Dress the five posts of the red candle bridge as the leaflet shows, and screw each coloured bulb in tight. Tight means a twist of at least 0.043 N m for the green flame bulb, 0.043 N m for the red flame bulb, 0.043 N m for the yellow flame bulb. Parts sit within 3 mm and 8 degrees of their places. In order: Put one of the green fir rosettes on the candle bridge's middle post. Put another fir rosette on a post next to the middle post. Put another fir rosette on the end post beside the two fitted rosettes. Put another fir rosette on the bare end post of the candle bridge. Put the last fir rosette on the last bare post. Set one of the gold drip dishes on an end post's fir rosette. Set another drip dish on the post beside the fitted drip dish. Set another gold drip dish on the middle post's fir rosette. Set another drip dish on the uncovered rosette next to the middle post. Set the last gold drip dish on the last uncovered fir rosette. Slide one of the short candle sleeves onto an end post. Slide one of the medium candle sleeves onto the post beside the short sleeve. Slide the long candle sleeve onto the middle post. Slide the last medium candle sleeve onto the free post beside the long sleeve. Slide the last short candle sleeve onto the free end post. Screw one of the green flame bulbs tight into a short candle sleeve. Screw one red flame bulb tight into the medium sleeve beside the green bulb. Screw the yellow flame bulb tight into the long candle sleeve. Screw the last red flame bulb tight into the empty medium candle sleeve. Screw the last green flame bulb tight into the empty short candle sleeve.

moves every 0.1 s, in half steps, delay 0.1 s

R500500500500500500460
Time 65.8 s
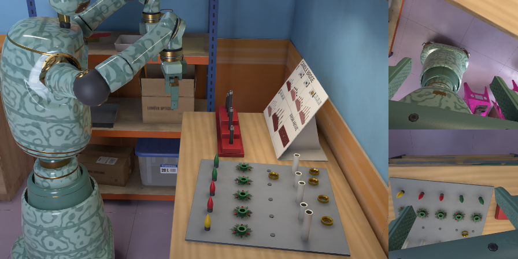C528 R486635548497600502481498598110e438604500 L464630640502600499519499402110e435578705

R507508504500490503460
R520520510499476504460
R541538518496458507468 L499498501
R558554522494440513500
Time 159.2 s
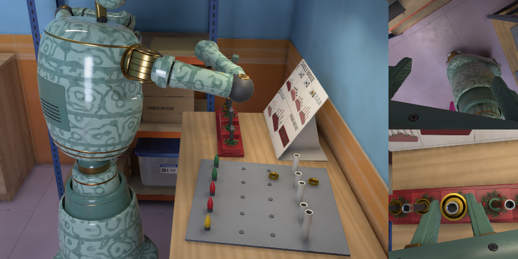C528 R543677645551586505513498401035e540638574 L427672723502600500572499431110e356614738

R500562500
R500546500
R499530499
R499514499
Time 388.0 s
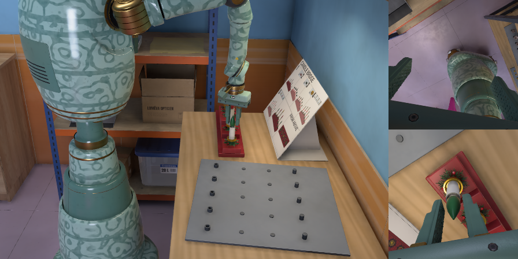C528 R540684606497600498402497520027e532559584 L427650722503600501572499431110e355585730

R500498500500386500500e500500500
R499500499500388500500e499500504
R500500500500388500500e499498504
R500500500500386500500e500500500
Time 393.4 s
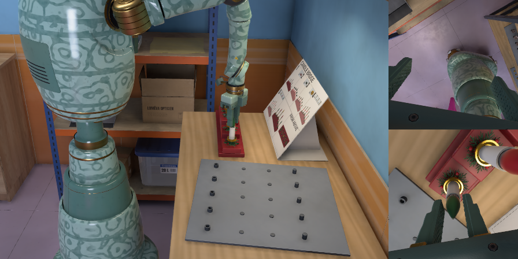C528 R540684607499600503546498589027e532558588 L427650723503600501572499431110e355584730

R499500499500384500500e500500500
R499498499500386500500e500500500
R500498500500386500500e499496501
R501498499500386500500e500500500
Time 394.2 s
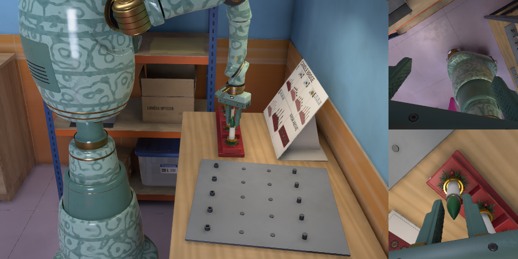C528 R540684606496600498407497536027e532558587 L427650722503600501572499431110e355584730

R500498500500386500500e499500504
R499500499500386500500e500500500
R500498500501388499500e500500500
R499500499501386499500e500500500
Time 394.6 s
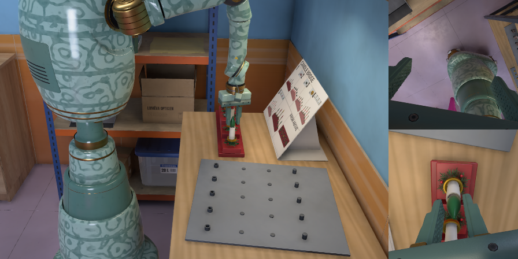C528 R540684605499600497411498455027e532558587 L427650723503600501572499431110e355584730

R499500499499386499500e500500500
R500500500499388499500e500500500
R500498500500386500500e499500504
R500498500500386500500e499500504
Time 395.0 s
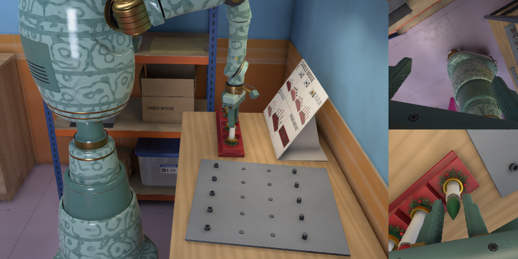C528 R541684605502600497474498404027e532558587 L427650723503600501572499431110e355585730

R500500500500386500500e500500500
R499500499500388500500e500500500
R499500499500386500500e500500500
R499498499500390500500e499500504
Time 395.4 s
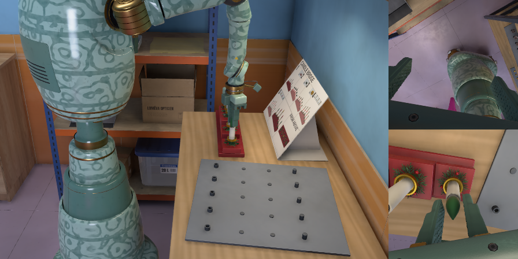C528 R541684606504600499554497416027e532558587 L427650722503600501572498431110e355584730

R500500500500408500500e500500500
R500498500500432500500e500502500
R500500500500464500500
R500500500500488500500
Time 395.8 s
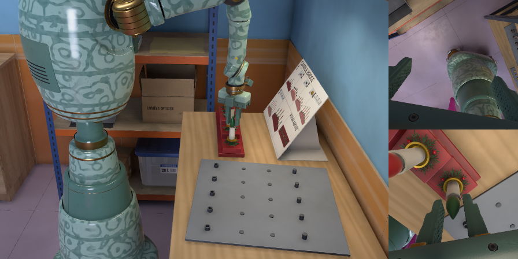C528 R541685606504600501588497453027e532558588 L427650722503600501572499431110e355585730

R500498500
R499498499500500500487
hold
hold
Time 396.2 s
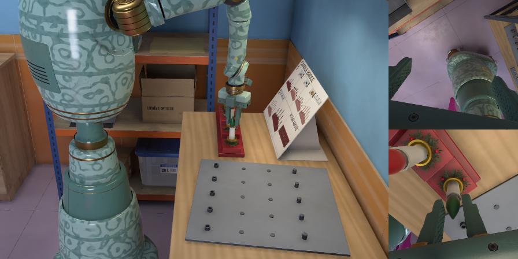C528 R541684606504600501589497454018e532558587 L427650723503600501572499431110e355585730

R501500499
hold
R501500499500500500494
hold
hold
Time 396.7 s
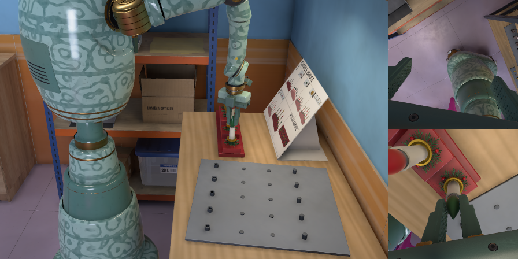C528 R541684606503600501589498454018e532558587 L426650723503600501572498431110e355585730

R500500500500546500500e499498504
R500500500500594500500e499498504
R499500499500614500500e500500500
R499500499500612500500e500500500
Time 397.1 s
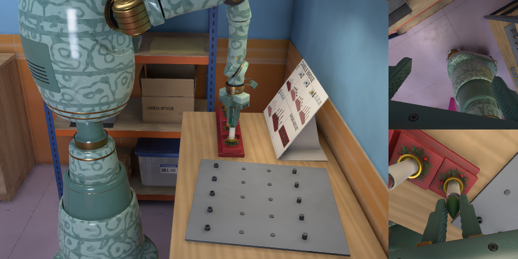C528 R541684606504600499552498415018e532558587 L427650722503600501572499431110e355585730

R499500499500612500500e500500500
R500500500500614500500e500500500
R500498500500614500500e500500500
R501498499500614500500e500500500
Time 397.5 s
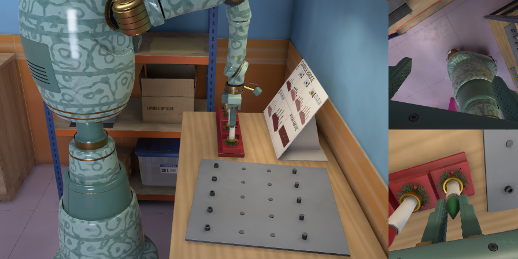C528 R541684605502600497483497402018e532558588 L427650722503600501572499431110e355585730

R500498497500614500500e500500500
R500498497500614500500e500500500
R500498497500614500500e500500500
R499498499500614500500e501500496
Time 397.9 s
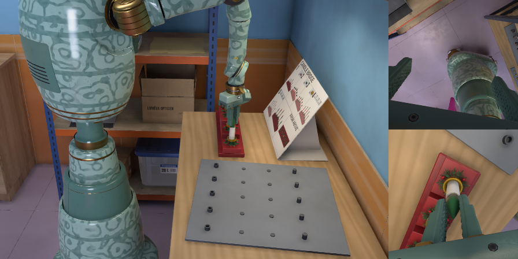C528 R540685605499600497410497457018e532558588 L427650723503600501572499431110e355585730

R500498497500612500500e500500500
R501498499500614500500e500500500
R504498498500614497500e500500500
R504498498500614497500e500500500
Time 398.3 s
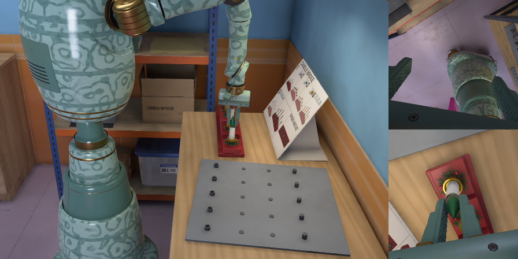C528 R540685606497600498407498538018e532558588 L426650723503600501572498431110e355585730

R504498498501614499500e500500500
R501498499501614499500e500500500
R503498500501612499500e500500500
R504498498500612500500e500500500
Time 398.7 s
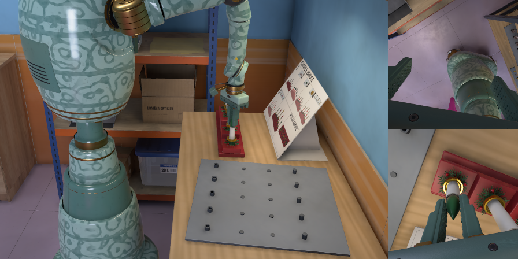C528 R540685606498600501465498593019e532558588 L427650723503600501572498431110e355585730

R503498500501598501500e500500500
R501498499503576500500e500500500
R501498499501546499500
hold
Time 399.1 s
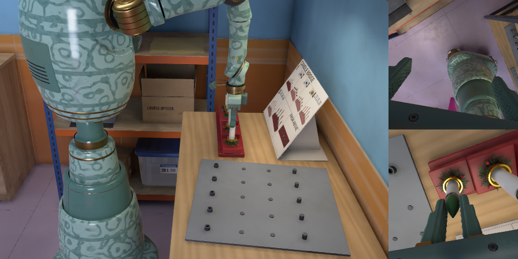C528 R541685606499600504519497598018e532558588 L427650722503600501572499431110e355585730

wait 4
R499498499500500500515
R499498499500500500514
hold
hold
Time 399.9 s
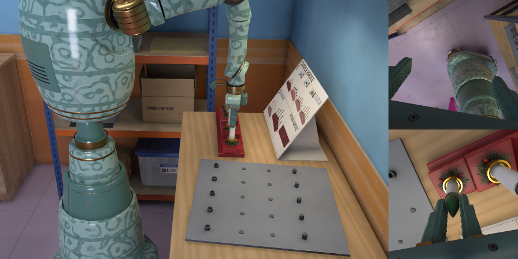C528 R541685606499600503520497598018e531558588 L427650723503600501572499431110e355585730

hold
hold
R500500500
hold
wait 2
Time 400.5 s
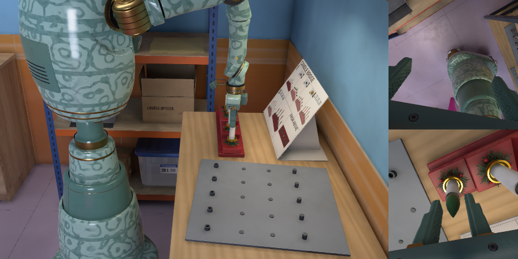C528 R541684606499600503521497598032e531558588 L427650722503600501572499431110e355585730

hold
R496484499499500501500e504494474
R494464500e505478453
R497442500e501464439
R497428497e498460428
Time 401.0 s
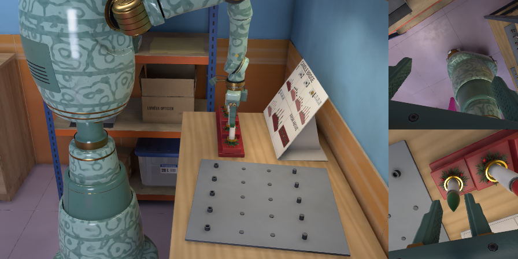C528 R540678606498600503521498598032e532553580 L427650722503600501572499431110e355585730

R480426490e492456425
R459434482e488460430
R439450475e489474431
R428466470e489478447
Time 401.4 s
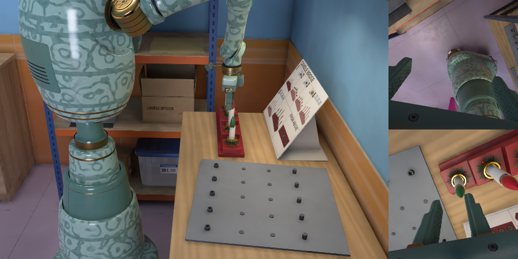C528 R532664603498600503520497598032e530545565 L427650723503600501572498431110e355585730

R420478466
R420484466
R430490470
R445494475
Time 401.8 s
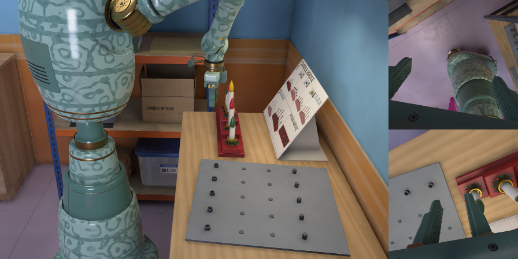C528 R517660597498600503521497598032e527542559 L427650723503600501572498431110e355585730

R461496481
R471498487
R484500494
hold
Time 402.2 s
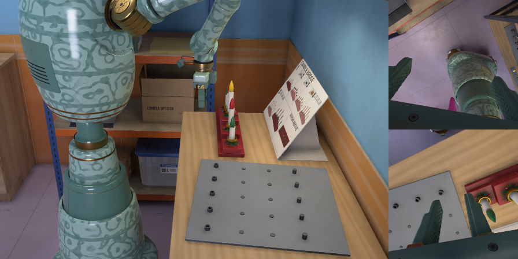C528 R510660594498600503521497598032e527543556 L427650722503600501572499431110e355585730

hold
hold
hold
hold
